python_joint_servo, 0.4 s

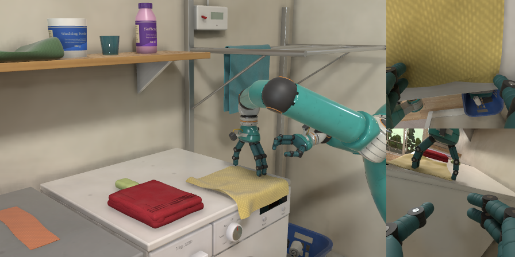R joints 64 45 -38 120 80 -27 49, 468 85 881, 20 97 -10, 93 -16 33, 45, tips 0 -32 145, 12 30 146, -12 30 146. L joints -24 128 56 108 -67 78 30, 455 310 870, -2 1 -100, 98 -21 -2, 119, tips 0 68 146, 12 -68 147, -12 -67 146. Torso joints 333. Camera -362 1394 1317, 69 -69 -23, -71 -71 0
right.servo_j([1.115, 0.784, -0.659, 2.089, 1.388, -0.474, 0.858])
right.gripper.move(0.045)
right.move_thumb(0.000, -0.032, 0.145)
right.move_index(0.012, 0.030, 0.146)
right.move_middle(-0.012, 0.030, 0.146)
left.servo_j([-0.415, 2.236, 0.984, 1.893, -1.162, 1.361, 0.526])
left.gripper.move(0.119)
left.move_thumb(0.000, 0.068, 0.146)
left.move_index(0.012, -0.068, 0.147)
left.move_middle(-0.012, -0.067, 0.146)
torso.move(0.333)

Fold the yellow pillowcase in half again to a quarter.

right.servo_j([1.115, 0.783, -0.659, 2.090, 1.385, -0.474, 0.861])
right.move_index(0.012, 0.031, 0.146)
right.move_middle(-0.012, 0.031, 0.146)
left.servo_j([-0.347, 2.142, 0.981, 1.888, -1.165, 1.449, 0.501])
left.gripper.move(0.120)
left.move_thumb(0.000, 0.069, 0.146)
left.move_middle(-0.012, -0.068, 0.147)
